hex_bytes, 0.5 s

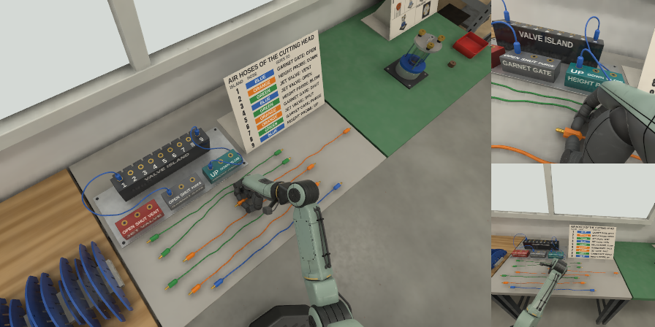R 57 952 352, -35 91 -24, -53 2 85, 1, tips 23 42 127, 25 70 129, 8 54 76, -14 51 68. Base. Camera 948, 7 88 47, 100 -7 0

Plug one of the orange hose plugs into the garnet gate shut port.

8617F9747800800800FFF7F87D28107F081E807800800800800800800800800800
